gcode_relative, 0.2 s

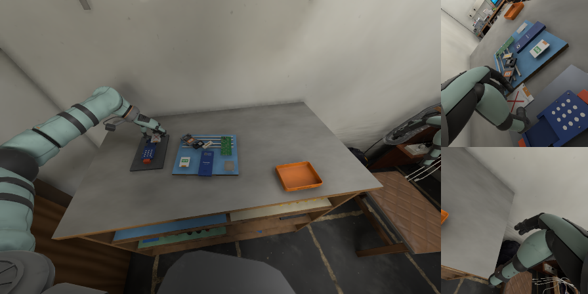R 460 -428 218, 0 0 -100, 100 0 0, 81, tips 13 -10 103, 18 89 104, 3 90 105. L 536 351 72, 0 1 -100, -24 97 1, 20, tips 14 -16 91, 14 -61 92, 5 -37 55. Base. Head 8 41. Camera 145 13 509, 65 11 -75, 15 -99 -2

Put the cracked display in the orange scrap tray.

T2 G91 G1 X-5.0 Y-46.3 Z0.2 A0.0 B0.0 C0.0 S5.9
